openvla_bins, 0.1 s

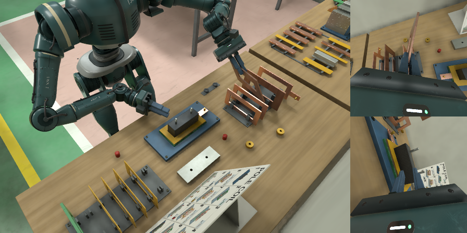R -37 -16 1040, 91 40 -13, 8 -46 -88, 22. L 253 -174 982, 54 83 14, -84 54 5, 5. Base. Camera 868, 1 -63 -78

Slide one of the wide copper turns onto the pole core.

121 135 110 151 142 141 52 110 134 126 126 156 127 0 128 128 128
